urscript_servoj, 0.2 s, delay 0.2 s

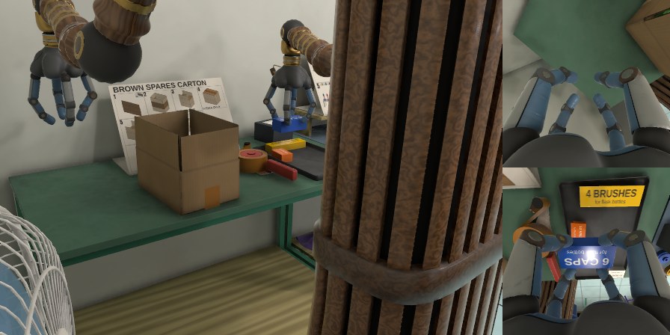R joints -1 17 24 87 -7 -102 119, 637 -419 954, 1 -1 -100, -80 -61 0, 75, tips 0 -48 178, 46 -2 178, -3 47 178, -47 3 178. L joints 25 29 -29 82 15 -103 91, 744 292 1034, 7 -2 -100, -9 -100 1, 50, tips 0 35 179, 35 0 179, 0 -35 179, -35 0 179. Torso joints 628. Base. Camera -438 623 1296, 73 -59 -33, -63 -78 1
servoj([-0.0103, 0.3038, 0.4125, 1.5112, -0.1256, -1.7744, 2.0773]) # right
rq_move(157) # right
set_thumb([0.000, -0.048, 0.178]) # right
set_index([0.046, -0.002, 0.178]) # right
set_middle([-0.003, 0.047, 0.178]) # right
set_ring([-0.047, 0.003, 0.178]) # right
servoj([0.4292, 0.5058, -0.5055, 1.4365, 0.2576, -1.8052, 1.5817]) # left
rq_move(189) # left
set_thumb([0.000, 0.035, 0.179]) # left
set_index([0.035, 0.000, 0.179]) # left
set_middle([0.000, -0.035, 0.179]) # left
set_ring([-0.035, 0.000, 0.179]) # left
set_torso([0.628])
set_base([0.000, 0.000, 0.0000])

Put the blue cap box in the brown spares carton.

servoj([-0.1765, 0.2045, 0.3635, 1.7727, -0.0678, -1.9177, 2.2514]) # right
rq_move(176) # right
set_thumb([0.000, -0.043, 0.176]) # right
set_index([0.037, 0.006, 0.175]) # right
set_middle([0.005, 0.040, 0.176]) # right
set_ring([-0.039, -0.005, 0.175]) # right
servoj([0.4295, 0.5053, -0.5055, 1.4371, 0.2576, -1.8043, 1.5814]) # left
set_index([0.036, 0.000, 0.179]) # left
set_base([0.000, 0.000, -0.0002])
